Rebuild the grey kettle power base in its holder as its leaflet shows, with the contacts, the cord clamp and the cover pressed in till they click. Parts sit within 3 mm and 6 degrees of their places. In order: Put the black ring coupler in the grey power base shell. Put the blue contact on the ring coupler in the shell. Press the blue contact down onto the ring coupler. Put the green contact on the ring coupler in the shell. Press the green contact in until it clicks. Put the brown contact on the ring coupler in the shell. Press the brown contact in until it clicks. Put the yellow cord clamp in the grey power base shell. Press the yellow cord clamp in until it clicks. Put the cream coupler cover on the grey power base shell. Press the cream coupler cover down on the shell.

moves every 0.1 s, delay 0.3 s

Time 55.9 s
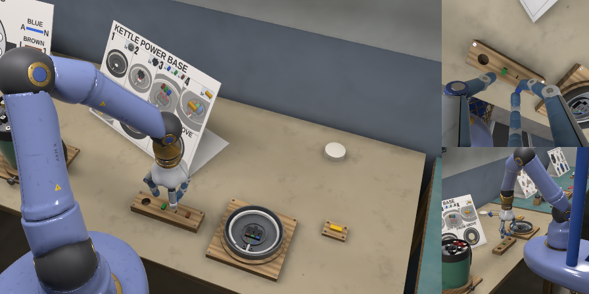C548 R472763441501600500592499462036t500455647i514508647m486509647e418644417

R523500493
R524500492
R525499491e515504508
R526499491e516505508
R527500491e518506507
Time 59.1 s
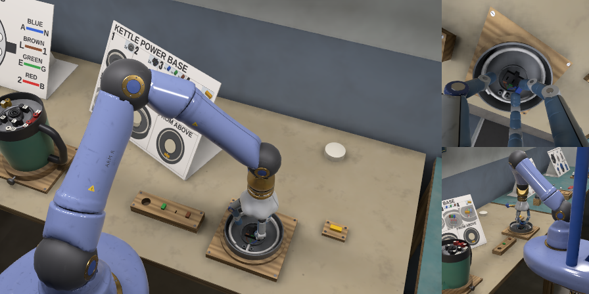C548 R523769423501600500592499462036t500455647i514508647m486509647e457658427

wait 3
R500501500
R500501501
R500501501
R500501500
hold
hold
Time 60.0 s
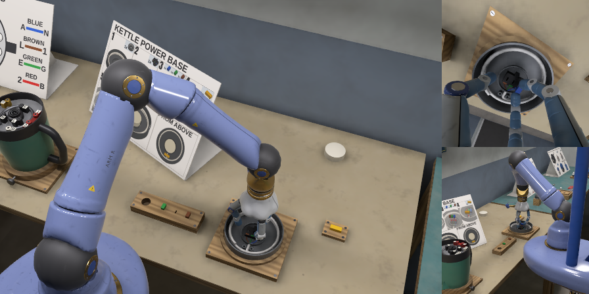C548 R523770423501600500592499462036t500455647i514508647m486509647e457658427

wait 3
R500501500
hold
R500501500
R500501500
R500501500
R500501500
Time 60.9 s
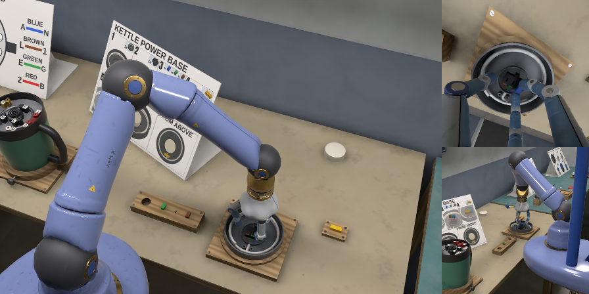C548 R523770423501600500592499462036t500455647i514508647m486509647e458658427

hold
hold
hold
hold
hold
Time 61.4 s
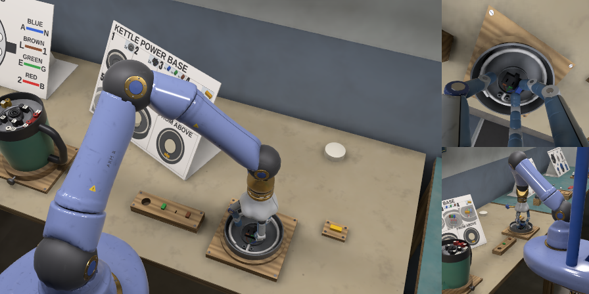C548 R523771423501600500592499462036t500455647i514508647m486509647e458659427

R500500500
R500501500
R500502500
R500502500
hold
R500501500
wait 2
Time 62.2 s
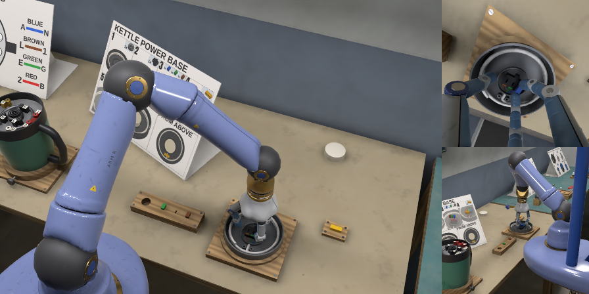C548 R523772423501600500592499462036t500455647i514508647m486509647e458659427

hold
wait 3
R500501500
hold
R500501500
hold
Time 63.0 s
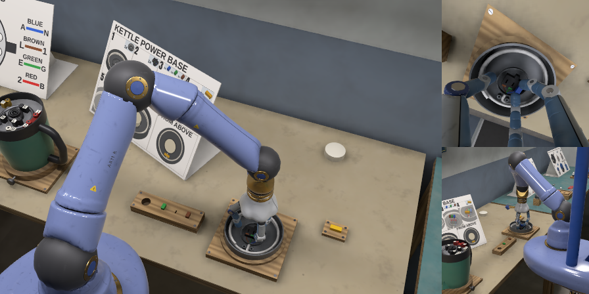C548 R523772423501600500592499462036t500455647i514508647m486509647e458659428

R500501500
hold
hold
hold
hold
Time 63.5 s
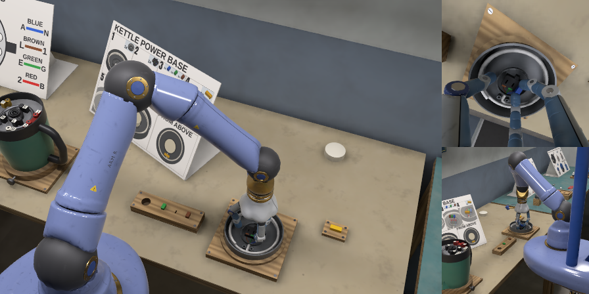C548 R523773423501600500592499462037t500455647i515509647m484509647e459659428

hold
Ri502501500m498501500
hold
hold
Ri502501500m498501500
Rm498502500
Ri502501500
Ri502501500m498502500
Ri502501500
Ri502501500
Rm499500500
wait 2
R500498500
R500497500
R500496499
R500494499
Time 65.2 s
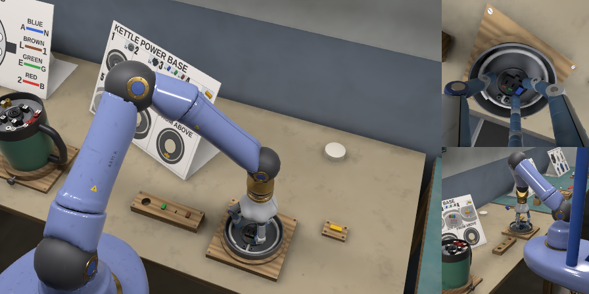C548 R523773423501600500592499462044t500455647i519511647m481511647e459659428

R501494500
R501495500
R502496500
R503497500
hold
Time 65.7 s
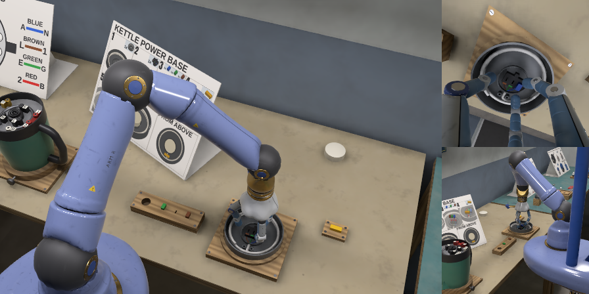C548 R523770423501600500592499462044t500455647i519511647m481511647e458658427

hold
hold
Rt500505500i495497500m505497500
hold
Rt500505500i494497500m505497500
Rt500505500i494497499m506496499
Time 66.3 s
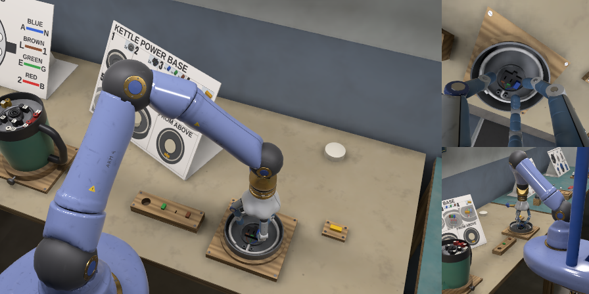C548 R524769423501600500592499462042t500456647i519511647m481511647e458658427

Rt500505500i494497500m505497500
Rt500505500i495497500m505497500
Rt500505500i495497500m505497500
Rt500505500i495496500m505497500
Rt500506500i495497500m505497500
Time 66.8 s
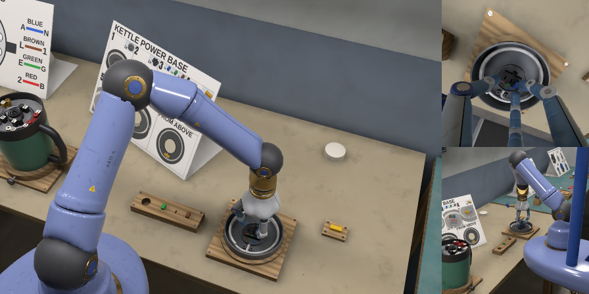C548 R524769423501600500592499462024t500464647i510506647m489506647e458658427

Rt500506500i496498499m504497499
Rt500506500m504498499
Rt500506500
Rt500506500
Rt500506500
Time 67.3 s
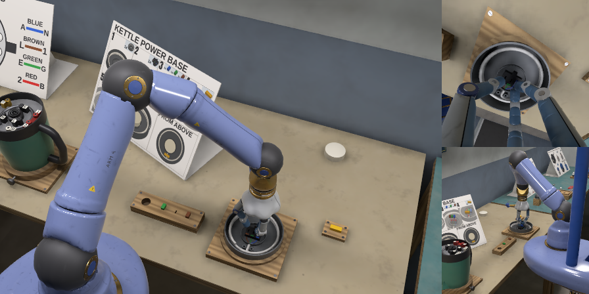C548 R524769423501600500592499462011t500473647i506503648m493503648e458658427

Rt500506500
Rt500506500
Rt500506500
Rt500506500
Rt500506500
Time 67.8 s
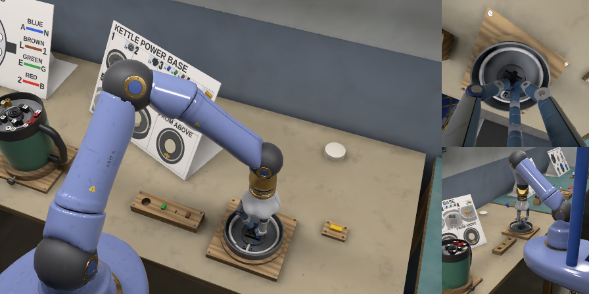C548 R524769423501600500592499462005t500483647i507503648m493503648e458658427

Rt500506500
Rt500506500
Rt500506500
Rt500504497i493497496m507497496
Rt500504497m507496496
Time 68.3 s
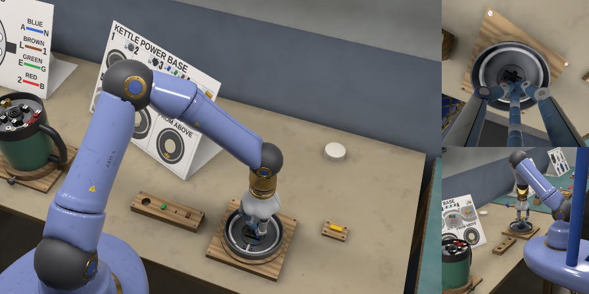C548 R524769423501600500592499462000t500491648i507503648m494503648e458658427

Rt500504497i493496496
Rt500505498i493496496m507496496
hold
R500501500
R500502500m506496496
R500503499
R500503499
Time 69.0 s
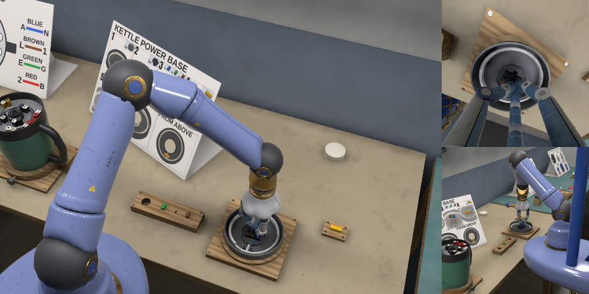C548 R524769423501600500592499462000t500492647i506503648m494503648e458658427

R500503500
R500503500
R500504500i494497497
R500505500
R499506500i494497497m506497497
hold
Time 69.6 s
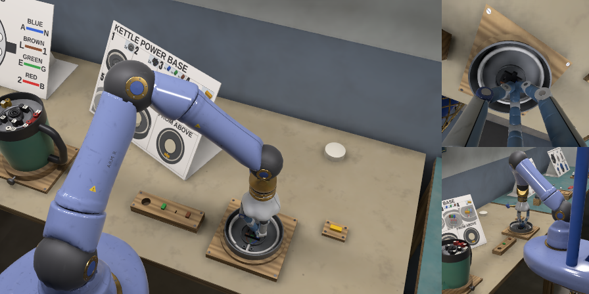C548 R524770423501600500592499462000t500492647i506502647m494502647e459658427

R499507501
R499508501t500504498
hold
Ri495497497m505497497
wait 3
R499505500
R499504500
R499501501
R499499501i495498498
R499498500i495497497
R500496500i495497497
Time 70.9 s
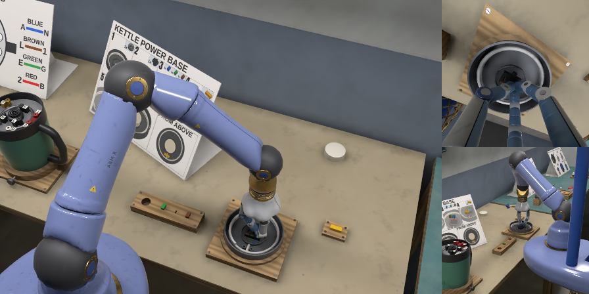C548 R524771423501600500592499462000t500492647i506503646m493503646e459658427

R500497500
hold
hold
Rt500503498m505497497
R499500500t500499499i500500499m500500499
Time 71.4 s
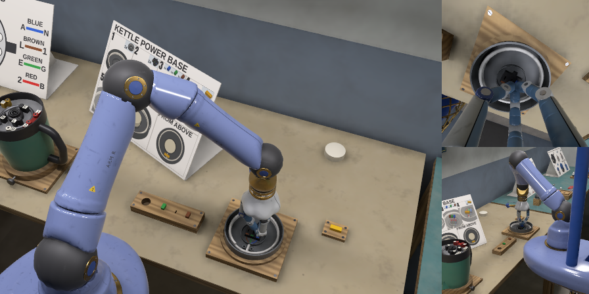C548 R524769423501600500592499462000t500492647i506503647m493503647e458658427

Rt500490500i509505500m491505500
R498500501t500486500i515509500m485508500
Rt500487500m487508500
R499500501t500493500
R499500501i503502500
Rm499501500
hold
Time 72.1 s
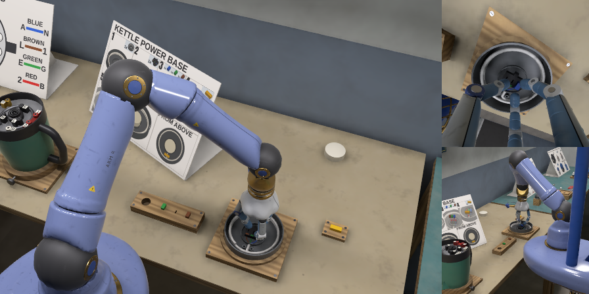C548 R523769423501600500592499462028t500477647i519511647m481510646e458658427

hold
R500501500t500501500i499500500m501500500
R500502500
R500503500
R499504500
R499504500
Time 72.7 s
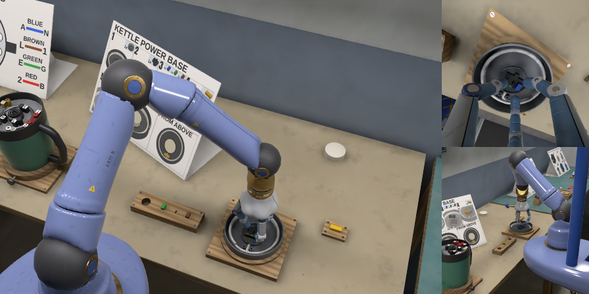C548 R523770423501600500592499462031t500477647i520512647m480512646e458658427

R500504499
R501503499e501504503
R501502500
R500501501
R500501500
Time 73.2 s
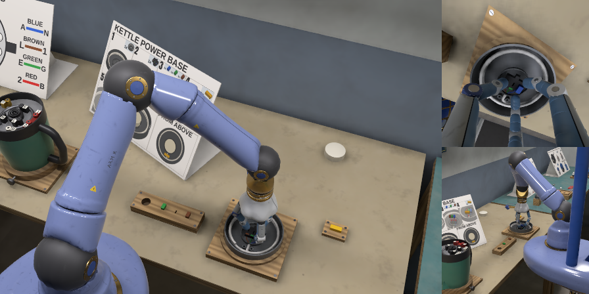C548 R523772423501600500592499462030t500477647i520512647m480512646e458659428

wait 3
Ri498499500m502499500
hold
hold
Ri498499500m502499500
hold
Ri498499500m502499500
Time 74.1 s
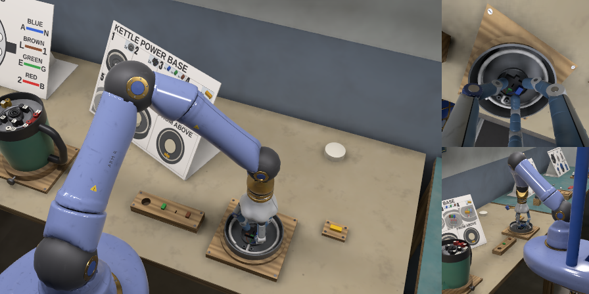C548 R523773423501600500592499462027t500477647i518510647m482510646e458659428

hold
Ri498499500m502499500
hold
Ri498499500
Ri498499500m502499500
Ri498499500
hold
R500499500m502499500
Ri498499500
R499499500
Ri497498499m502498500
R500499500m503498499
Rm504498499
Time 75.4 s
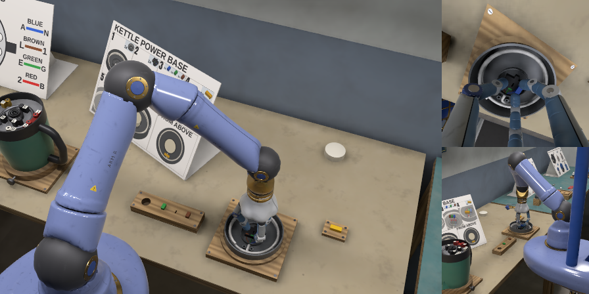C548 R523772423501600500592499462022t500477647i514508647m484509647e458659428

R500499500i497500499m504498498
Ri497501499m505499498
R500499500i497502499m505500498
hold
hold
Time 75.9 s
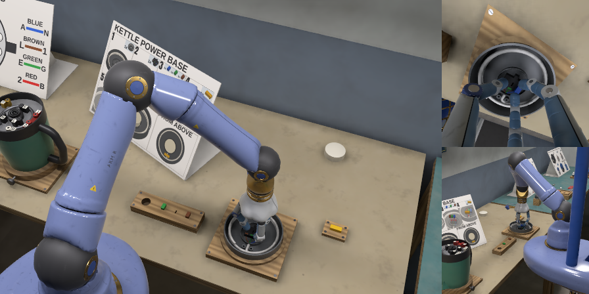C548 R523772423501600500592499462021t500477647i514507647m485508647e458659428

hold
hold
R500500500
R500501500
R500502500
hold
